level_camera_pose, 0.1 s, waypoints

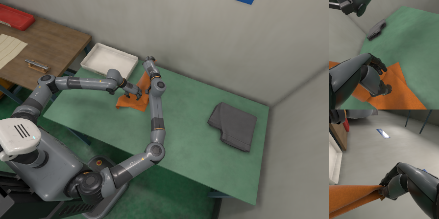R -21 867 741, 14 49 86, -62 -63 46, 0, tips 17 36 124, 24 53 125, 6 53 125, -13 47 121. L -133 1070 607, 0 100 1, -100 0 9, 41, tips 17 -18 123, 26 -75 125, 6 -75 125, -15 -76 121. Base. Camera 1162, 7 90 44, 100 -8 0
R495717435514549586438437546000t500500500i500500500m500500500r500500500 L467767402500600501400500509041t500500500i500500500m500500500r500500500 B500500500

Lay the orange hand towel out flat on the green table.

R496717435506552585438435544000t503530486i498481491m500490495 L472772397500600501402500519041
